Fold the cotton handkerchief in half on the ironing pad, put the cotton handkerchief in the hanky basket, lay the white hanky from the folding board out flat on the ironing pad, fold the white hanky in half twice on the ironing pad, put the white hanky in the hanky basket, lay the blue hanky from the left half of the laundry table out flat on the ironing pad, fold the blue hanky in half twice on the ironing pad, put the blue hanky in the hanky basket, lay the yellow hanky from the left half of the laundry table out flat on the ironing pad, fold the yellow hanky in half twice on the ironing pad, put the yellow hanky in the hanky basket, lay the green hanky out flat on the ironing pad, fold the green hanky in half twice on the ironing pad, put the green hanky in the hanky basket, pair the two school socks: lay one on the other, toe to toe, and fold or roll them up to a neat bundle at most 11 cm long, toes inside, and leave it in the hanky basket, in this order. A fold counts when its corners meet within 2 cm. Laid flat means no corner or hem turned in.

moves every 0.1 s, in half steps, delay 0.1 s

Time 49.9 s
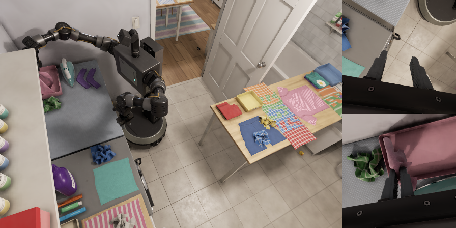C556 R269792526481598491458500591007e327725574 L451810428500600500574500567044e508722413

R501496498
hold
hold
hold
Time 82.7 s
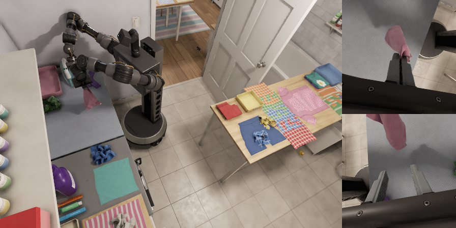C556 R351790521529577443411500454044e328734624 L379765474487597523587500549002e454699449

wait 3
R501500498 L501500498
L501500498500498500500
R501500498
R503502497498500499500 L499498497500496500500
R504502495498502499500 L500498496500494500500
R505502493498502499500 L499500493500490500500
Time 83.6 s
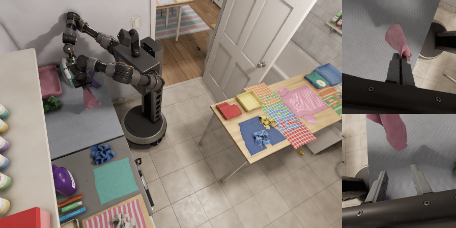C556 R351790520529577443411500454044e328734624 L379765474487597523586500551002e454699449

R507504490496502498500 L499500493500488500500
R508506486494502498500 L498500490500484500500
R511506485494504498500 L497498488500482500500
R511506485494504498500 L497498486500478500500
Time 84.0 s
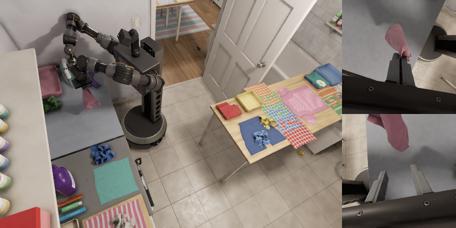C556 R352791518529575441410500456044e327735623 L378765472485597521581499558002e454699448

R511506483494504498497 L498498484500476500500
R513506479493504497500 L497500481499474502500
R514510478491504496500 L495500481500472500500
R515510476491504496500 L495500481500470500500
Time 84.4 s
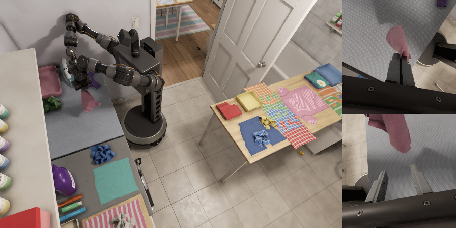C556 R354792515528572437409499458041e326736621 L377765469482597519571500571002e455700446

R515510476491506496500 L493498480500468500500
R515510474491506496500 L494498478500466500500
R517510475491506496497 L497498477500466500500
R518510473489506495500 L496500474500466500500
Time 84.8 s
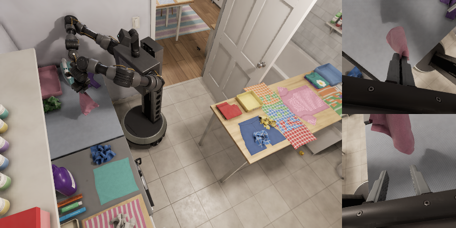C556 R357794509528567431408499462041e324738618 L376765464478597514553499585002e456701444

R516510472488506497500e491508479 L496500474500464500500
R516510472488506497500e492506477 L495498476500464500500
R515510474491506496497 L495498476497464501500
R516512477491506496500 L497498477497466501500e500496506
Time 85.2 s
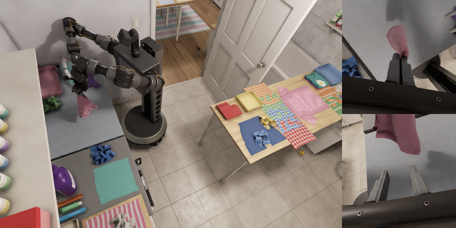C556 R360796503526561425406498466038e323740614 L375765459475597508530499595002e455702444

R515510476491506496500 L496498479500468500500e500496506
R515508476491504496500 L496498479500470500500
R514508478491504496500 L498500480500470500500
R513508479493504497500 L497500481500472500500
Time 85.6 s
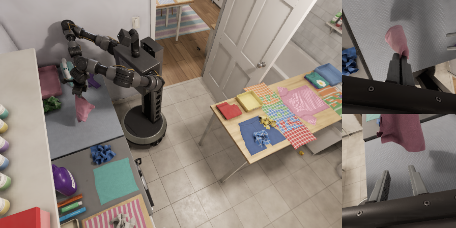C556 R363798498525555421405499470035e321743609 L374764455474596502507500600002e455702445

R510508481493504497503 L496500483500476500500e497494507
R510506482493504497500 L498500484500478500500e501488513
R510506487494504498500 L499498487500480500500e502490512
R509504489494502498497 L500498489499482502500
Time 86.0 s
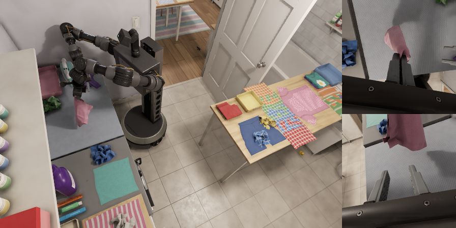C556 R366800494524550417404500473038e319747603 L373765451474597497487500599002e455700447

R507502490496502498500 L499498491499486502500
R504504491496502498500 L499500493500490500500
R505502493 L500500494501492498500
R503502497498502499497 L500500496500494500500
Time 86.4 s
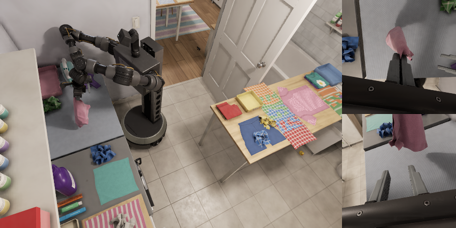C556 R367801492523548415403500474035e318748602 L373764449474596494478500598002e454700447

R503500497 L499500497500496500500
hold
L500500500500498500500
hold
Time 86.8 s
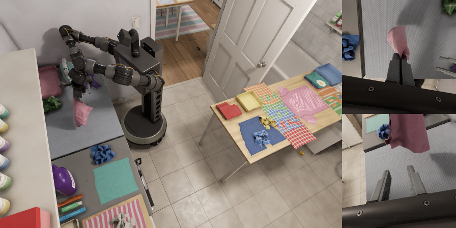C556 R368801491522547415403500475032e318749601 L373764448475596494475500597002e454701447

hold
R500500500500500500503
hold
R500500500500500500497
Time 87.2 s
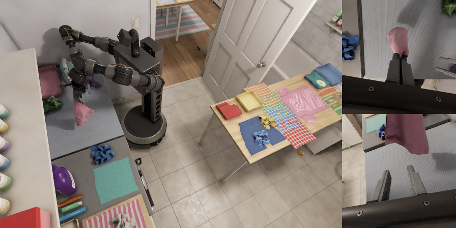C556 R367801491522547415403500475035e318749601 L373764448474596493475500597002e454701447

hold
hold
hold
hold
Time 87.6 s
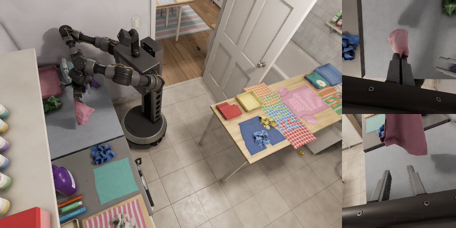C556 R367801491522547415403500475032e318749601 L373764448474596493475500597002e454701447

hold
hold
R502500501499500502503
hold
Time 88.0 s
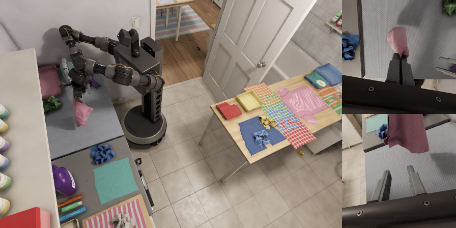C556 R367801491522547415403500475032e318749601 L373764448474596493475500597002e454701447

hold
R500500500500500500497
hold
hold
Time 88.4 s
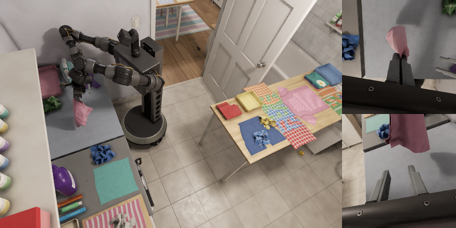C556 R368801491522547414403500475034e318749601 L373764448474596493475500597002e454701447

hold
hold
hold
hold
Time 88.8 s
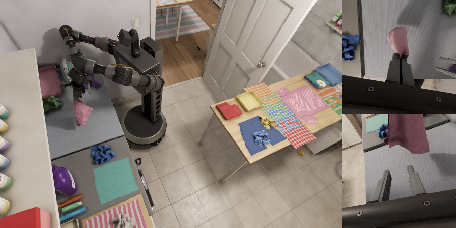C556 R368801491522547414403500475032e318749601 L373764448474596493475500597002e454701447

R500500500500500500503
hold
hold
R500500500500500500497
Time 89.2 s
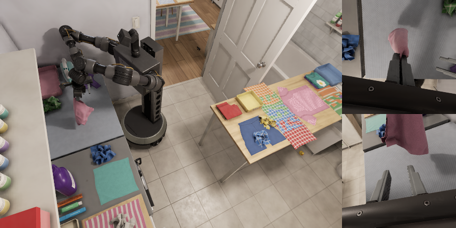C556 R367802491522547414403500475035e318749601 L373764448474596493475500597002e454701447

hold
hold
hold
hold
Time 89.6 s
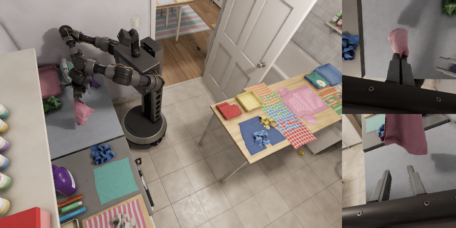C556 R367802491522547414403500475032e318749601 L373764448474596493475500597002e454701447

hold
R500498500500500500503
hold
hold
R502500501500500500497
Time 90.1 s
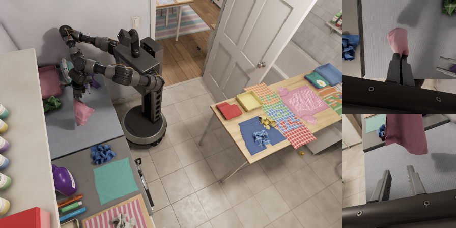C556 R367801491522547414403500475034e318749601 L373764448474596493475500597002e454701447

hold
hold
hold
hold
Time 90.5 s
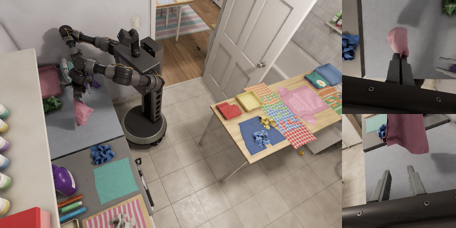C556 R368801491522547414403500475031e318749601 L373764448474596493475500597002e454701447

hold
hold
R501500498500500500503
hold
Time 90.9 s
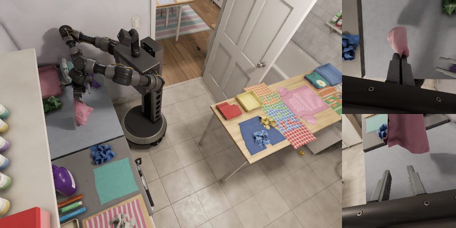C556 R368801491522547414403500475031e318749601 L373764448474596493475500597002e454701447

R500500500
R500500500500500500497
hold
hold
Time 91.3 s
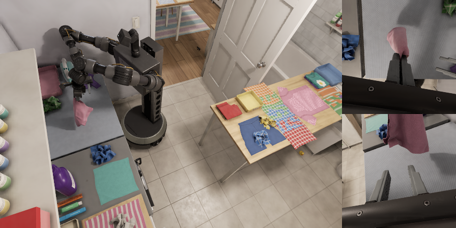C556 R367801491522547414403500475034e318749601 L373764448474596493475500597002e454701447

hold
hold
hold
hold
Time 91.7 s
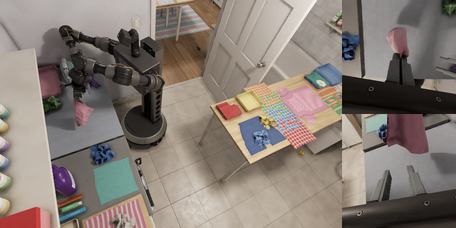C556 R367802491522547414403500475032e318749601 L373764448474596493475500597002e454701447

R500500500500500500503
hold
hold
R502498501500500500497
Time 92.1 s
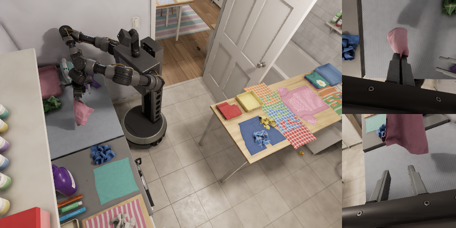C556 R367802491522547414403500475035e318749601 L373764448474596493475500597002e454701447

hold
hold
R500500500
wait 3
R501502498499498502503 L500500500500498500500
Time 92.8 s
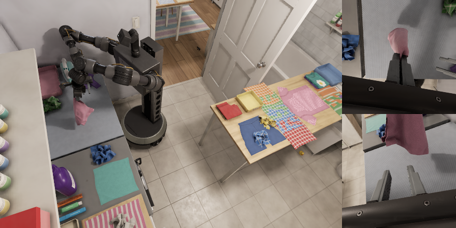C556 R368801491522547414403500475032e318749601 L373764448474596493475500597002e454701447

R502504496496498505500 L500502500
R501506492495498507500 L498504499500496500500
R502508490494498508500 L498506499500494500500
R504510486493496512497 L499508497500492500500
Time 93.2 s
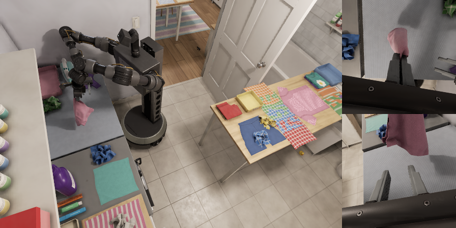C556 R368802490522546414404496474035e318750600 L373765448475596493473500596002e453701447

R504512484491496516500 L499510497500490500500
R505514483490496518500 L497512497500490500500
R506516481488494519500 L494512498500488500500
R504518480487494521500e496532479 L494514498500488500500
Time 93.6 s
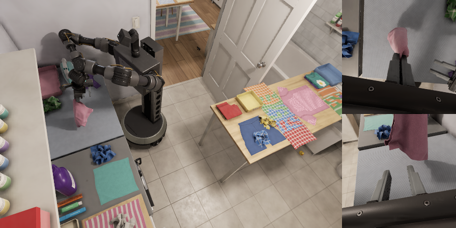C556 R369805487519543412406483471032e317755596 L372767448475596491466500594002e452702447

R503518477487494521500 L494514498500486500500
R506518476486494522500 L497514497500486500500
R507518477487494521500 L497514497499486502500
R506518481487494521503 L497514497500488500500
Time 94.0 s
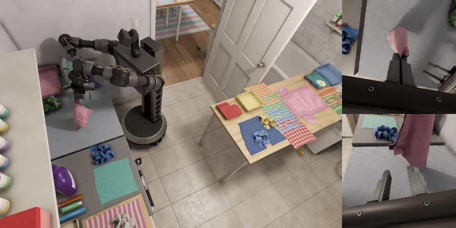C556 R370809481517537408412464469032e316764591 L371771447476596489456500590002e450704447

R505516483488494519500 L496512498500488500500
R505514483490494518500 L496512498500490500500
R504512484491496516497 L496510498500492500500
R504510486493498512500 L499508497500492500500
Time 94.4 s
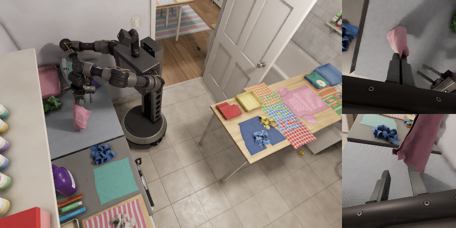C556 R370812478517532407418453469035e316770588 L370773447477596487450500587002e448705447

R504508491493498510500 L499506497500492500500
R502504494495498507500 L498504499
R502504496496498505497
L500502500500498500500
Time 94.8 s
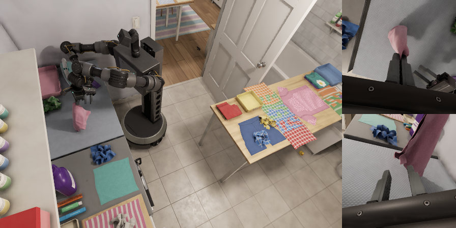C556 R371814476516529406422446470029e316776587 L370774446478596486447500585002e447706447

R503500499499500502497
R501498498500500500500
hold
R500500500
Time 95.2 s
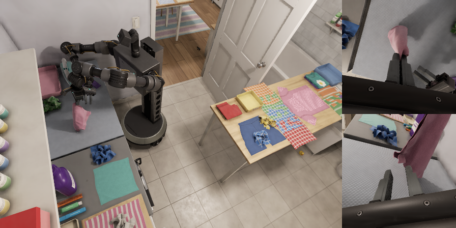C556 R371814476516529406422445470026e316776586 L370774446478596486446500584002e447707447

hold
hold
R500500500500500500503
hold
hold
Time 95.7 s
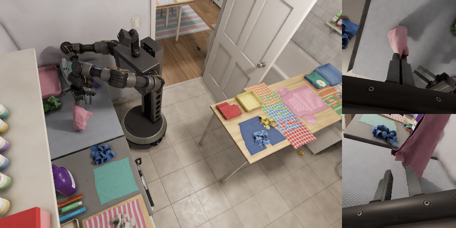C556 R371814476516529406422445470026e316776586 L370774446478597486446500584002e447707447

R500500500500500500497
hold
hold
hold
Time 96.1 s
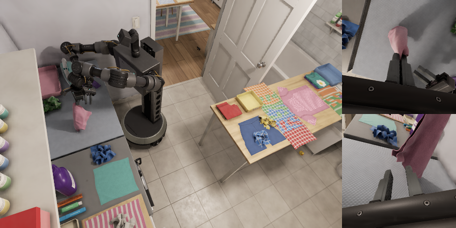C556 R371814476516529406422445470026e316776586 L370774446478597486446500584002e447707447

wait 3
R502498501500500500503
hold
R500500500
R500500500500500500497
R500500500
